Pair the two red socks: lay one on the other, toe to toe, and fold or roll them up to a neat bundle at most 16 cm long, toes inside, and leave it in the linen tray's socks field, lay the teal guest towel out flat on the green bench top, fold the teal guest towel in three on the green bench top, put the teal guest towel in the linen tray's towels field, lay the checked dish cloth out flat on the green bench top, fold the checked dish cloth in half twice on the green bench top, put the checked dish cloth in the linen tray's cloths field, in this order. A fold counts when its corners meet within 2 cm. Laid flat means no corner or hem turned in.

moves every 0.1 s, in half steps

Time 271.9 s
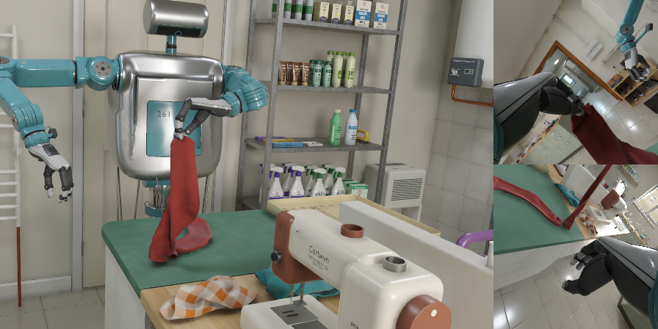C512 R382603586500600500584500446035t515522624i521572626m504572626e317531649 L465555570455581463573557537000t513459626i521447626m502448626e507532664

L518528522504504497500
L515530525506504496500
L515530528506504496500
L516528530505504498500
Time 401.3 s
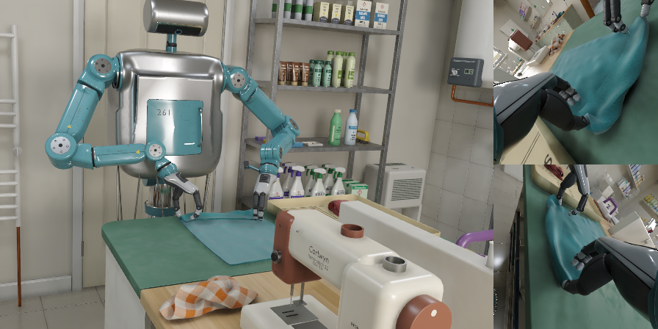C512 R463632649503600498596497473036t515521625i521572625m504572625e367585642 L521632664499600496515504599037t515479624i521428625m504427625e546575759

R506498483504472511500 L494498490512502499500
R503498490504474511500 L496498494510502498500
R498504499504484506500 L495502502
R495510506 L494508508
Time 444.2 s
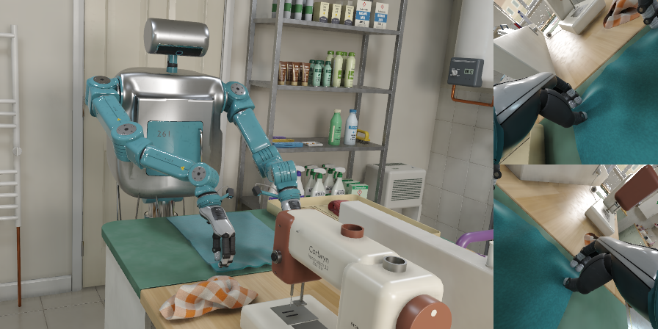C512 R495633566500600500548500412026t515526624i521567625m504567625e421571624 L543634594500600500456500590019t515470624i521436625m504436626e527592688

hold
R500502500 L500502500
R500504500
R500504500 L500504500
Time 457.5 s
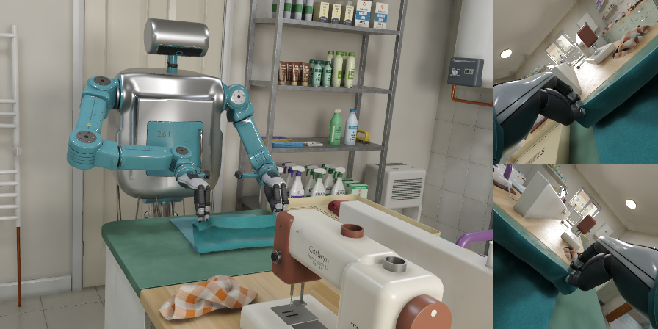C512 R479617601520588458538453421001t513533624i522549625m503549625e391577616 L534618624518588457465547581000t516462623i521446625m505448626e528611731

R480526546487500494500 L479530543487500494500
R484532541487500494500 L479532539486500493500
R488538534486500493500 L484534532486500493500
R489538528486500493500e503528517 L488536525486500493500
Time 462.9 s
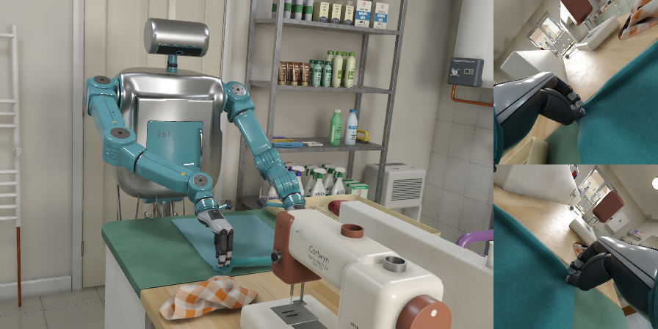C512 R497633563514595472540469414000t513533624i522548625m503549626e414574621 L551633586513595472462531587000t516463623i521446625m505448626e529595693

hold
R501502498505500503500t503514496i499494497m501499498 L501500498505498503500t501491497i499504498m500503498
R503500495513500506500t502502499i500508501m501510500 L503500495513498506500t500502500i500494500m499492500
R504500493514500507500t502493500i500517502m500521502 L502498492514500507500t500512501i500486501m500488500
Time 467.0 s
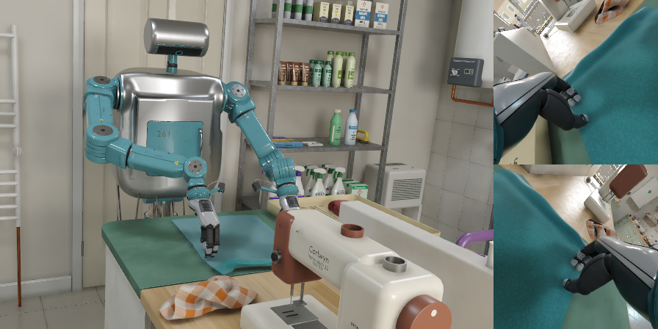C512 R485635585500600500538500407031t515523624i521570625m504570625e403572616 L542634608500600500461500592031t515476624i521430626m504430626e534598702

R500508500i499500500 L500510500
hold
hold
R500510500t500504500i500496500m500495500 L499510502t500495500i500505500m500505500
hold
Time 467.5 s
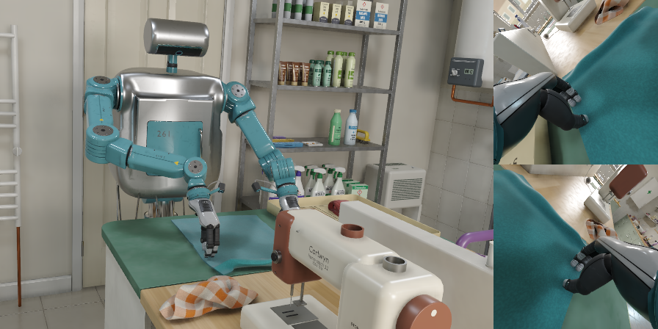C512 R485635585500600500538500408029t515524624i521568625m504568625e403572617 L542635608500600500461500592028t514476624i521432626m504432625e534598702

Rt500505500i500496500m500495500 Li500505500m500505500
R498508499t500505500i500495500m500495500 Lt501495500i500506500m500505500
Rt500505500m500495500 Lt501495500i500506500m500505500
Rt500505500i500495500m500495500 Lt501495500i500506500m500505500
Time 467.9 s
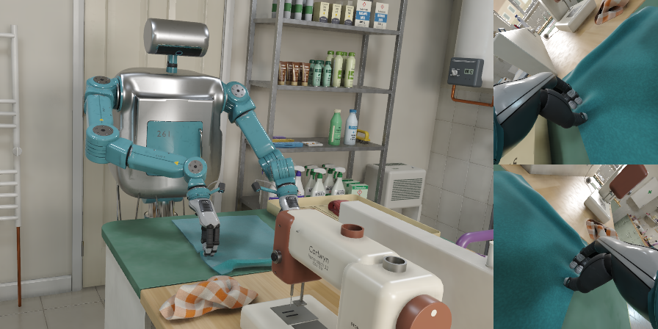C512 R485635585500600500538500408020t515528625i521563625m504562625e403572617 L542635608500600500461500592018t515472625i521438626m504438625e534598702

Rt500505500i500495500m500495500 Lt500495500i500506500m500505500
Rt500506500i500495500m500495500 Lt500494500i500506500m500505500
R498510499t500507499i500495500m500496500 Lt500494499i500507499m500505500
Rt501508499i500495500m500496500 L502510501t500493499i500507499m500505500
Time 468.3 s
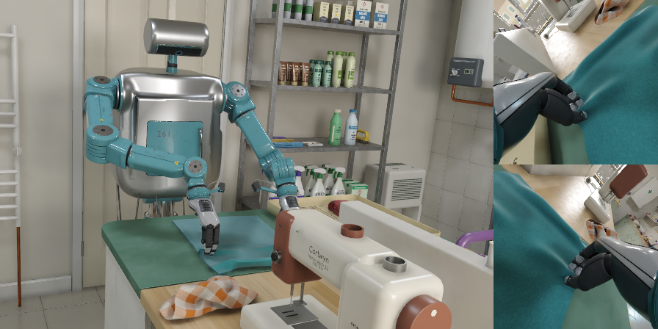C512 R485635585500600500538500408011t514531625i521558626m504556625e403572617 L542635608500600500461500592010t515469625i521445626m504444625e534598702

Rt501503500i500494500m500496501 Lt500497499i500507499m500505500
R498508499t501502500i500494500m500496501 Lm500505500
Ri500493499m500496500 Li500505499m500505500
Rt500502499i500493499m500495500 Li500499500m500505500
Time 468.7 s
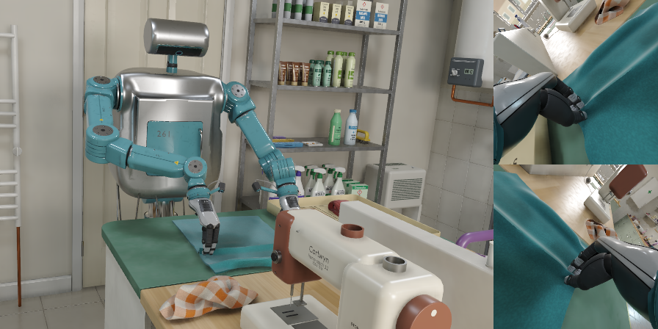C512 R485634585500600500538500408006t515531625i521553626m504552625e403572616 L542635608500600500461500592004t515469625i521450625m504450625e534598702

Ri500493498m500495500 Lt500496499i499500500m500501500
Rt500506499i500498499m500499500 Lt501489498i499504499m500501499
R499510502t501513497i500495498m501499499 Lt502484496i499508497m500502498
Rt501518495i499494498m501497498 Lt502481494i499511495m500504497
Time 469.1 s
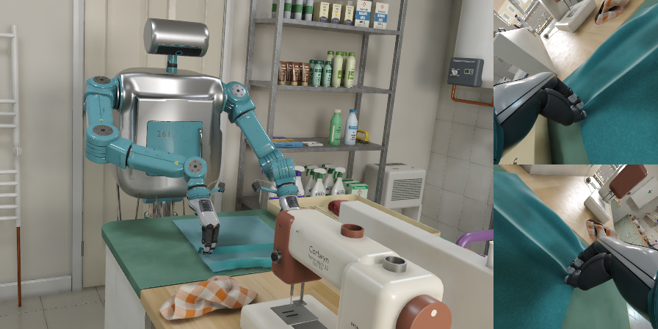C512 R485634585500600500538500408003t515532625i521549625m504551625e403572617 L542635608500600500461500592002t515467625i520450625m504450625e534598702

Rt502521493i499491496m501495497 Lt502481494m500505498
hold
Ri499491496 Li500511496
hold
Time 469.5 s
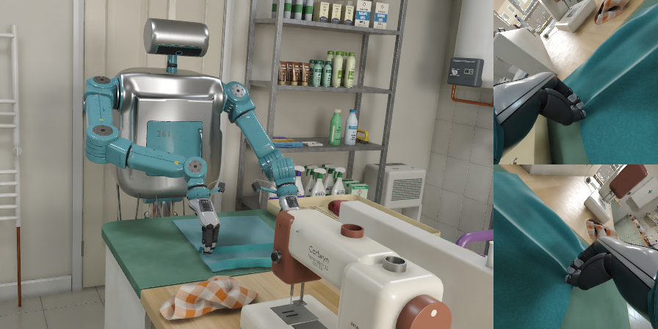C512 R485634585500600500538500408001t515533625i521549625m505550625e403572617 L542635608500600500461500592001t515466625i520450625m504450625e534598702

hold
R498508499 L499508502
R499498497497500501500 L501496503498498499500m501505498
R501484498494498499500 L501484503496498498500
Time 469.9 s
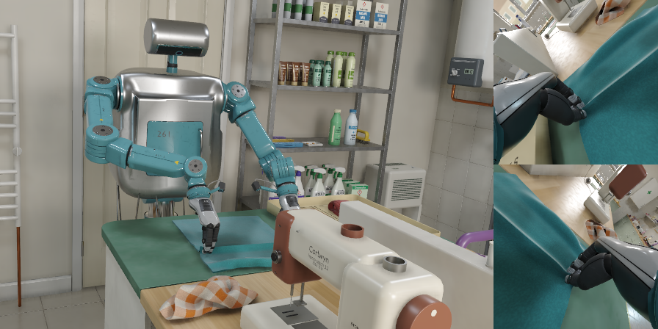C512 R485634585500600499538499408001t515533625i520549625m505550625e403572616 L542634608500600499461501592001t515466625i521450625m504450625e534598703

R502470496493498496500 L501468503495498497500m501506497
R504460495495498497500 L499456502493498496500i499511495
R506450492493498496500 L499448502493498496500
R509442491493496496500 L502442501493498496500
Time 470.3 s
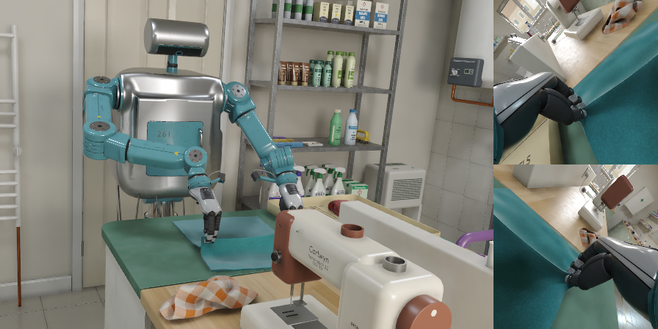C512 R486624584503600494540493409001t515533625i520549625m505550625e402569615 L542624608503600494460507591001t516466625i523451625m504450625e535598704

R507438490491496496500 L504436502491496496500
R505442494493496496500e496470489 L504436502491496496500
R502448496493498496500 L502444501495498497500
R498456499 L500454500496498498500
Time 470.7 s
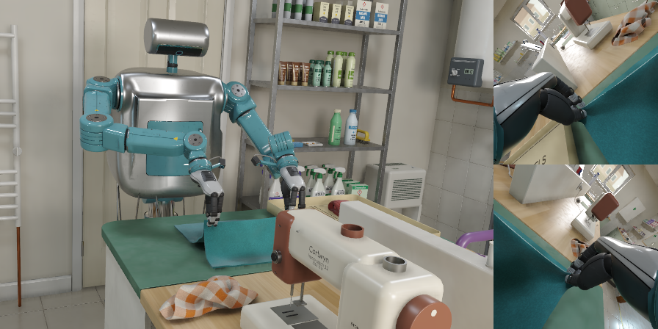C512 R487612582506599488542487410001t515533625i520549625m505550625e400564613 L543611608505599488458513590001t516466625i523451625m504450625e537596703

R498464499496498498500 L499462502496498498500
R500466500496498498500 L498466504496498498500
R502470501496498498500 L498472504497498496500
R504476502496498498500 L498478504496498498500
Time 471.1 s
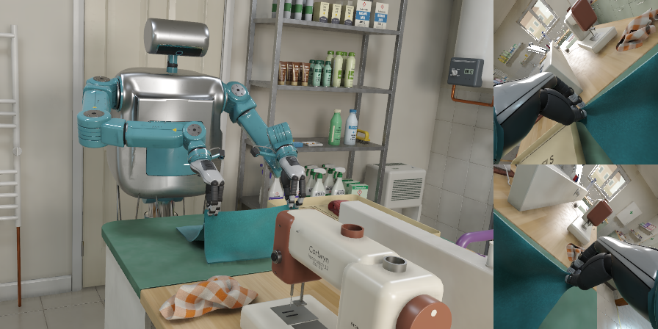C512 R487605582507599486543484411001t515533625i520549625m505550625e399561612 L542604609508599486457516589001t516466625i523451625m504450626e538594702

R502486501 L499488502
L500496500498500499500
hold
R500500500
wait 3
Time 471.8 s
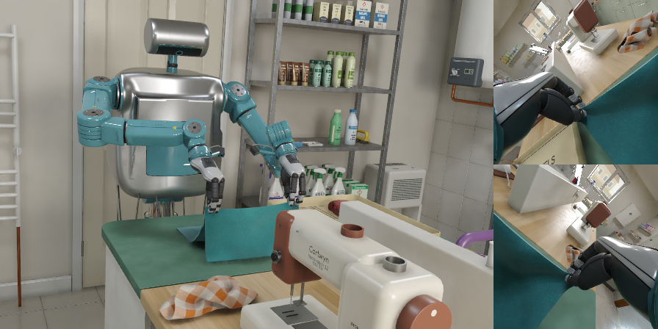C512 R487604582507599485543483411001t515533625i520549625m505550625e399560612 L542603609508599485457517588001t516466625i523451625m504450626e538594702

R499498502 L499500502
R499486502498500499500e499522511 L496492503e491496500
R499468502e503542526 L496474503e480484499
R499458502e510540538 L497456501e476470495
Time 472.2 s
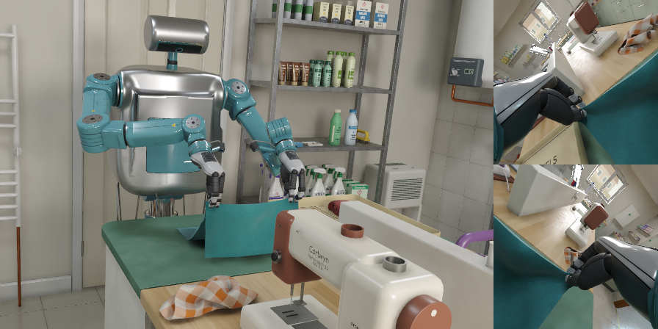C512 R487599583508598485543483411001t515533625i520549625m505550625e399564614 L542599609508598484457517588001t516466625i523451625m504450626e536593702

R497456501e517530544 L502454501e476464495
R500464500e519524547 L500464500e477466498
R501480498e522526546 L500478500e476478499
Re518530536
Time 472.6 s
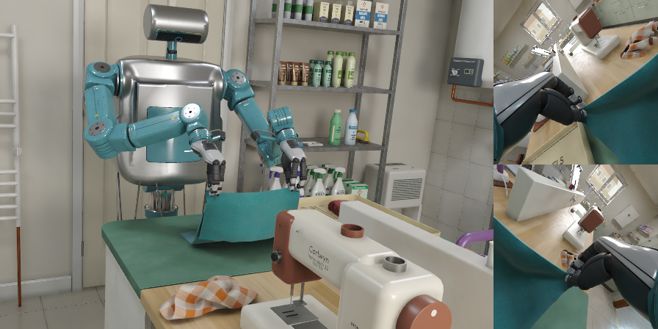C512 R487592583508599485543483411001t515533625i520549625m505550625e403570624 L542592610508599485457517588001t516466625i523451625m504450626e531586701

R498502499
hold
hold
L500498500
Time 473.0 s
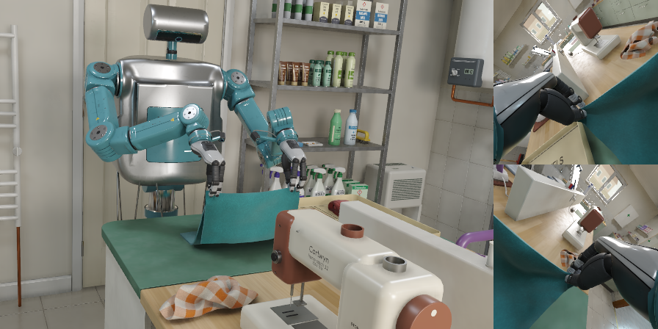C512 R487593583508598484543483411001t515533625i520549625m505550625e404573626 L542592609508599485457517588001t516466625i523451625m504450626e531586701

hold
hold
hold
R500500500
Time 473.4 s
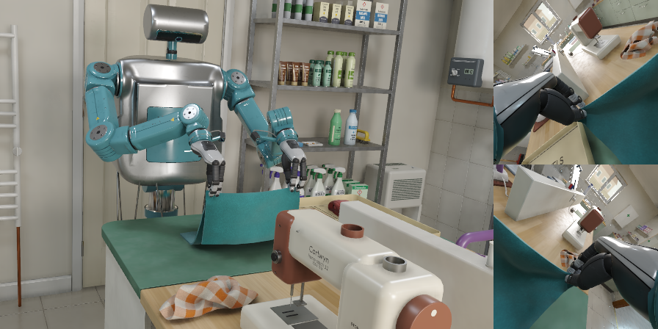C512 R487593583508598484543482411001t515533625i520549625m505550625e404573626 L542592609508599485457517588001t516466625i523451625m504450626e531586701

hold
hold
hold
hold
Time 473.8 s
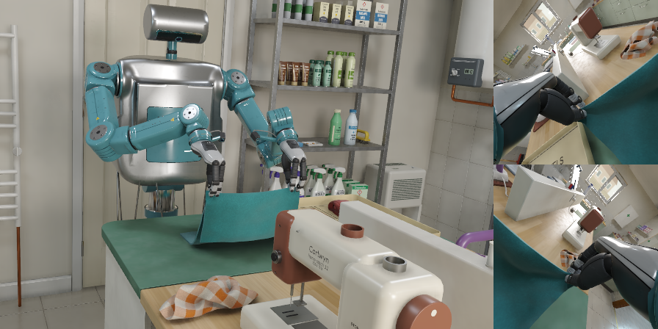C512 R487593583508598484543482411001t515533625i520549625m505550625e404573626 L542592609508599485457517588001t516466625i523451625m504450626e531586701

hold
hold
hold
hold
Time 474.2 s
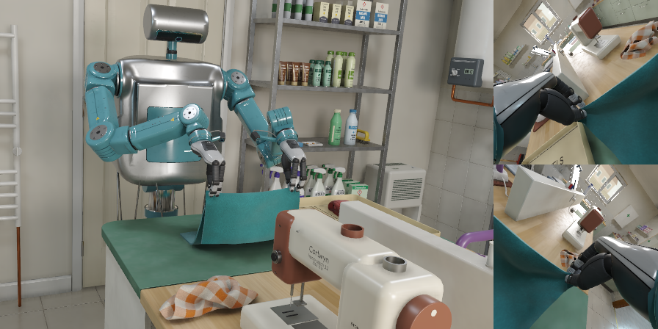C512 R487593583508598484543482411001t515533625i520549625m505550625e404573626 L542592609508599485457517588001t516466625i523451625m504450626e531586701

hold
hold
hold
hold
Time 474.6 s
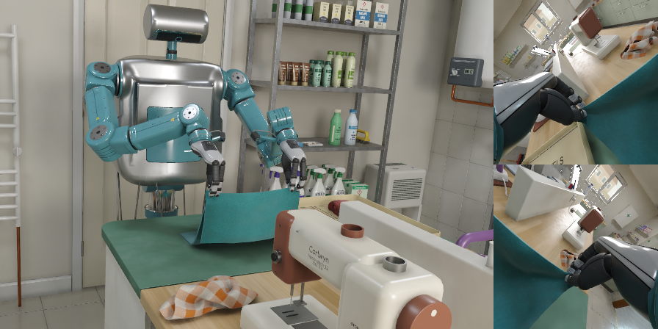C512 R487593583508598484543482411001t515533625i520549625m505550625e404573626 L542592609508599485457517588001t516466625i523451625m504450626e531586701

hold
hold
hold
hold
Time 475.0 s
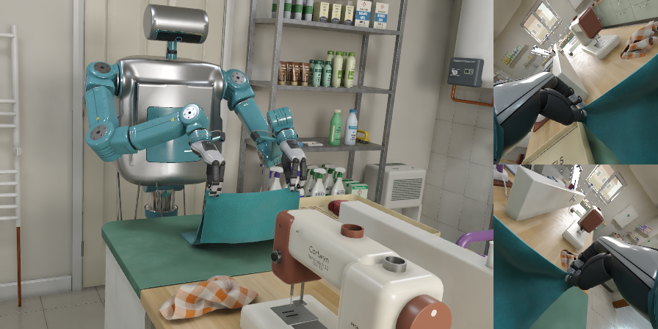C512 R487593583508598484543482411001t515533625i520549625m505550625e404573626 L542592609508599485457517588001t516466625i523451625m504450626e531586701

hold
hold
hold
hold
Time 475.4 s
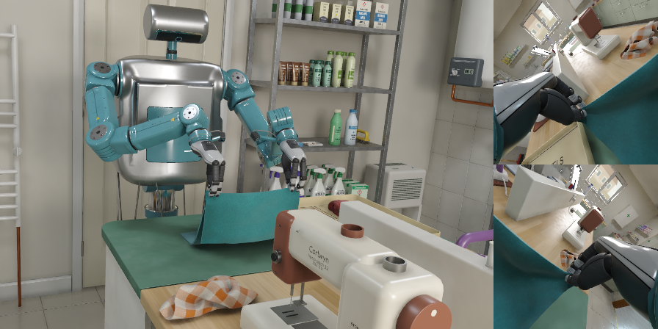C512 R487593583508598484543482411001t515533625i520549625m505550625e404573626 L542592609508599485457517588001t516466625i523451625m504450626e531586701

hold
hold
hold
hold
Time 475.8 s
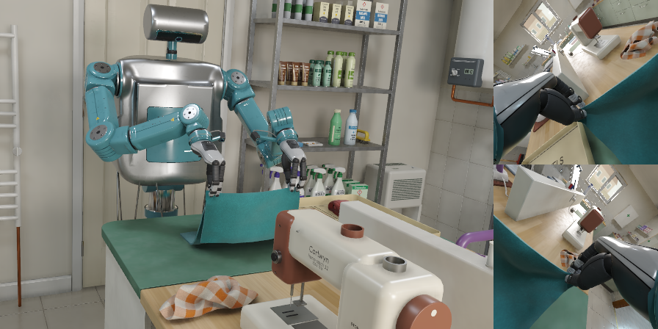C512 R487593583508598484543482411001t515533625i520549625m505550625e404573626 L542592609508599485457517588001t516466625i523451625m504450626e531586701

hold
hold
hold
hold
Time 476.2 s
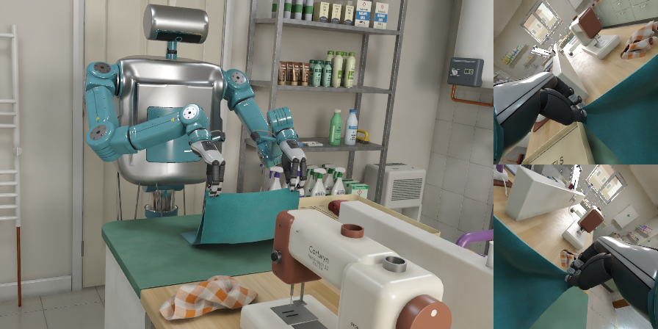C512 R487593583508598484543482411001t515533625i520549625m505550625e404573626 L542592609508599485457517588001t516466625i523451625m504450626e531586701

hold
hold
R496518507498500499500 L496520505496500498500
R493538514495500497500 L492538512493500496500
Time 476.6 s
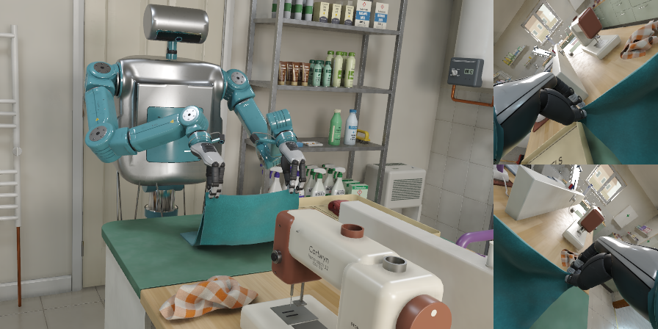C512 R487595583508598483543481412001t515533625i520549625m505550625e404573626 L542595610509598483457519588001t516466625i523451625m504450626e531587702

R489542522491500496500 L490542520491500496500
R488532525489500495500 L489534523491500496500
R483528534491500496500 L484528532491500496500t501482494
R480524541493500496500 L480522541491500496500
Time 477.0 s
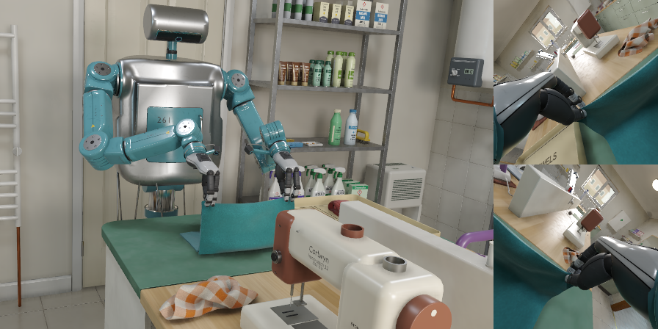C512 R484602589512597476542474413001t515533625i520549625m505550625e398581630 L539602616512596476457527587001t516466625i523451625m504450626e528594712

R477522547493500496500 L476520549491500496500
R475520550491500496500 L475520552493500496500
R475522550491500496500 L475520550493500496500
R476522549491500496500 L476522544491500496500
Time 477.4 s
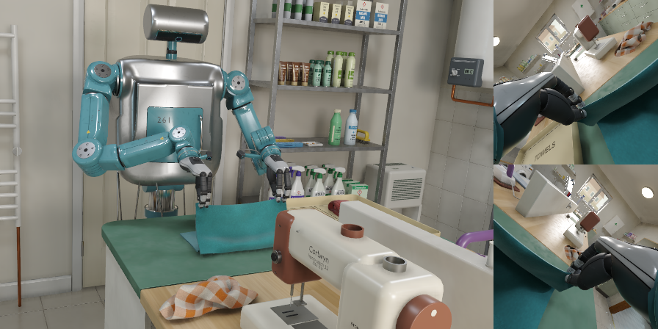C512 R479607600515594470541467415001t515534625i520549625m505550625e391587635 L534606626515594470458533585001t516466625i523451625m504450626e526599726

R475524546493500496500 L477526542491500496500
R476524544493500496500 L479528543493500496500
R480526541491500496500 L480528541493500496500
R483528539491500496500e474516521 L481530540491500496500
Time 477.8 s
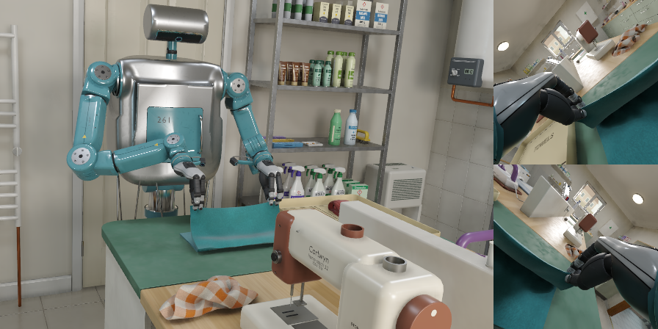C512 R474612609518592464540460418001t515534625i520549625m505550625e385593640 L529612635517592464460540582000t516466625i523451625m504450626e521602739

R482534536493500496500 L482536538491500496500
R482538533490500497500 L482542536491500496500
R482546533487500496500 L482550536488500492500
R481552531486500493500 L484556537486498493500
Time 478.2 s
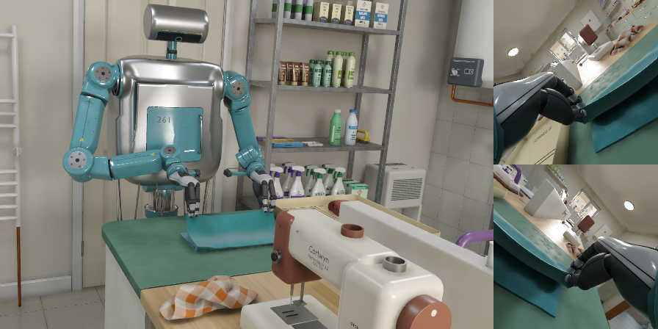C512 R471620616521588457539452421001t515534625i520549625m505550625e379597646 L526622643521588457461548579000t516466625i523451625m504450626e514603753

R484546523487500494500 L486548529487500494500i497511496
R490534515489500495500 L489532519489500495500
R493524510491500496500 L494520508491500496500
R495514506493500496500 L497512505491500496500t501481494i497511495m500507497
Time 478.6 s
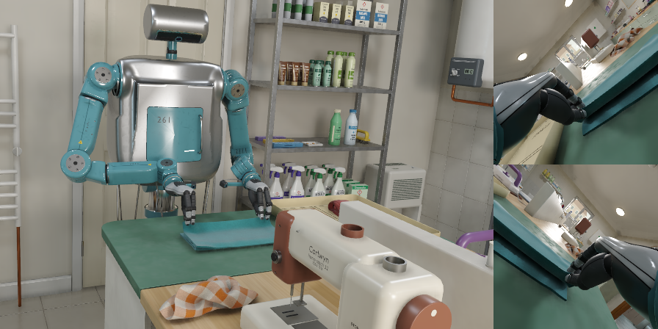C512 R469627619524583450537444425001t515534625i520550625m505550625e375599651 L524628646524583450463556575000t515466625i522451625m504450626e505603761

R497506505495500497500 L498506504
R499502502
Li500512495
hold
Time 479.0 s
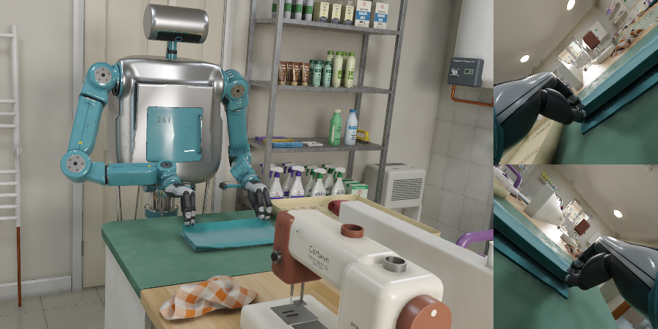C512 R469627620525582448536443426001t515534625i520550625m505550625e375600652 L524628646525582449464557574000t515465625i521450625m503450626e502603762

L500500500
R498506504497500496500e497498496 L498502504497500496500
R496510509495500496500 L495506506495500496500
R495512511493498496500 L493510510493500496500
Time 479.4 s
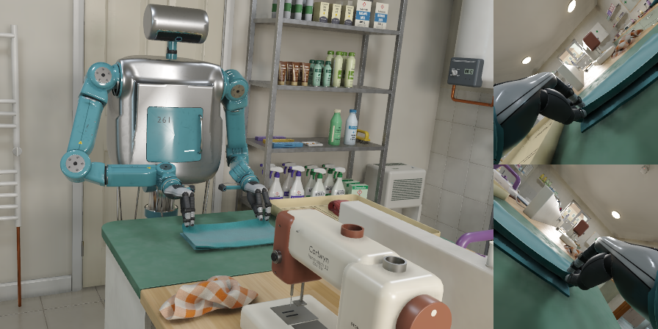C512 R468629621526580447535440428001t515534625i520550625m505550625e374599652 L523629647527580447465560572000t516465625i523450625m503450626e500603763

R495512511493498496500 L495508511493500496500
R496512509493500496500 L497508512493500496500e472498511
R496512509495500497500 L497508510493500496500
R496508507497500496500 L497506505e484498506
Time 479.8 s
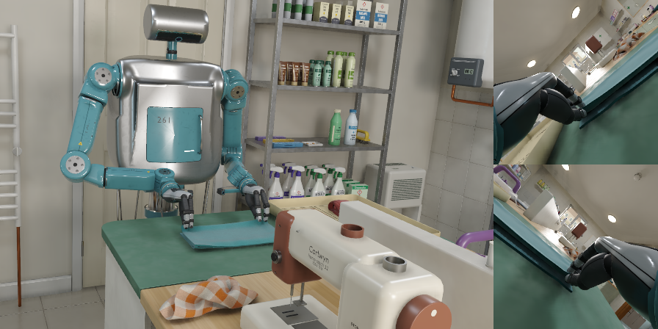C512 R467631623529577443534436431001t515534625i520550625m505550625e373600654 L523631649528577443466564569000t516465625i523450626m503450626e493603766

hold
hold
hold
Rt501516495i500492496m500497498 Lt501484495i497510496m501505497
R502498501499500502500t501507498i500502500m499505500 L499500502t500494497i498499499m501496498
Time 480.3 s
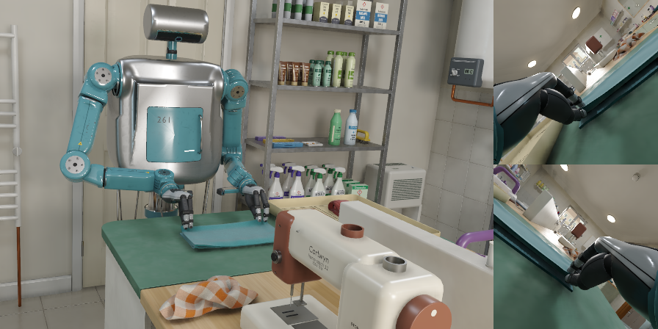C512 R467631623529577443533436431001t515534625i520550625m505550625e373600654 L523631649529577443466564569000t516465625i523450626m503450626e493602766

Rt500496499i500513500m500512500 Lt500505499i500487501m501486499e503500504
R501496503t500492500i500516501m500515500 L499500502t500509500i500484501m501488499e507498504
R501496503t500489500i500517499m500514500 L499498502t500511500i500481500m501486500
R500496504t500493501i500509500m500507501 L499496502t500506500i500491499m500493500
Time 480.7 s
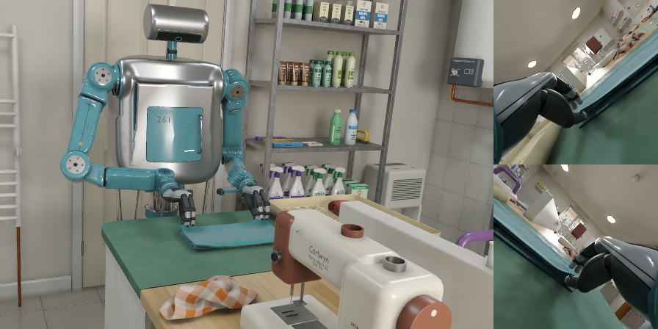C512 R467630623529577443534436431021t515529624i521565626m504565625e373600654 L523630650529577443467564569021t515472624i521435626m504437625e494602766

R498494508503500504500t500497500i500502499 L496494505503498504500t500502500i500498499
R497492512508500506500i500499500 L493492510506500505500
R495488511511500505500t500501500 L494488513511500505500
R494484508511502505500 L498482508513500506500
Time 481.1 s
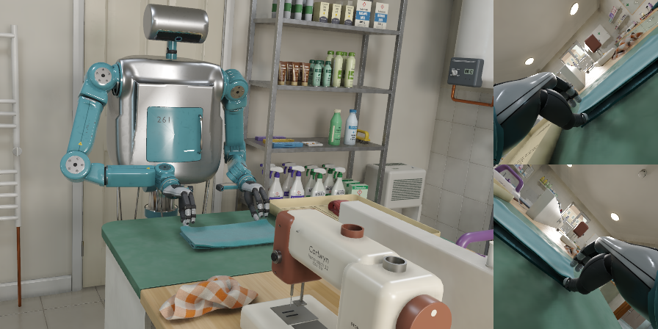C512 R467629625526580446536440428027t515526624i521568625m504567626e373600655 L522629652527580446464560572026t515474624i521433625m504433625e498601768

R499470497520502510500 L502468496518500509500
R506454487527500513500 L506454487527500513500
R512446479531500515500 L509450482532500516500e587502436
R515450478530500517500 L509452478532500516500
